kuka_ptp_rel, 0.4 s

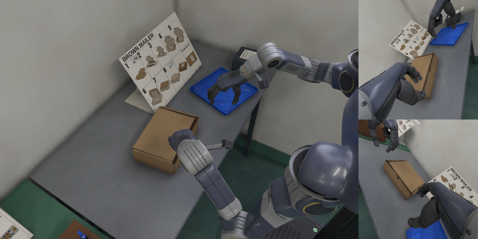R joints 45 58 -68 117 51 -79 19, 465 -78 167, 12 8 -99, 79 59 14, 70, tips 15 5 125, 24 89 125, 6 89 125, -10 41 66, -21 39 60. L joints 34 30 -19 119 47 -105 -22, 446 187 167, 14 -11 -98, -77 61 -18, 30, tips 15 -25 124, 23 -70 126, 6 -69 125, -10 -40 66, -21 -39 59. Torso joints 559. Base. Camera 122 593 922, 43 -50 -75, -80 -60 -6

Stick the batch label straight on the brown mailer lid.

R: PTP_REL {A1 -0.44, A2 0.08, A3 -0.01, A4 -1.25, A5 0.13, A6 0.50, A7 -0.49}
L: PTP_REL {A1 -0.23, A2 0.28, A3 -0.15, A4 -1.22, A5 -0.26, A6 0.59, A7 -0.32}
L: GRIP(29.7)
SET_base({forward -72.0, left -25.2, turn_left -5.19})
